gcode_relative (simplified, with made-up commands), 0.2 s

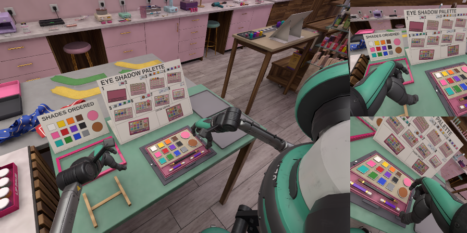R 344 -244 72, 0 0 -100, 91 -41 0, 45, tips 15 6 121, 15 88 122, 6 44 74, -10 40 66, -21 39 60. L 539 30 108, -20 -53 -82, -94 35 0, 45, tips 15 -6 124, 15 -87 126, 6 -44 74, -10 -40 66, -22 -39 59. Base. Camera 170 261 658, 39 -65 -66, -84 -53 3

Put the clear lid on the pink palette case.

T1 G91 G1 X0.0 Y0.0 Z0.0 A0.0 B0.0 C0.0 S46.1
T1 M100 (thumb) -1.1 -0.7 0.0
T2 G91 G1 X0.0 Y0.0 Z0.0 A0.0 B0.0 C0.0 S44.5
M100 (base) 6.3 14.6 -2.7
